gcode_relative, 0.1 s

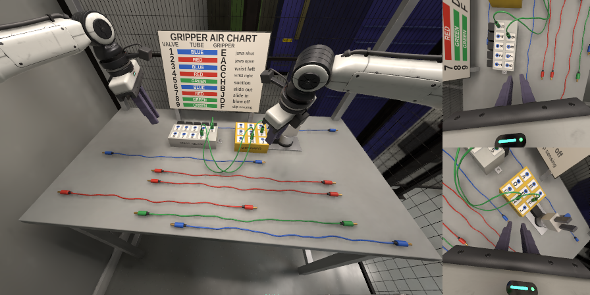R 527 -186 1000, 31 -3 -95, 55 -81 20, 25. L 606 216 1031, 9 -18 -98, -99 -12 -7, 20. Camera 150 -2 1360, 68 -2 -73, -3 -100 0

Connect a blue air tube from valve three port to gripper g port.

T1 G91 G1 X-3.9 Y1.9 Z0.3 A-2.5 B2.2 C1.9 S24.6
T2 G91 G1 X-3.6 Y15.5 Z0.6 A3.5 B0.3 C-0.6 S24.6
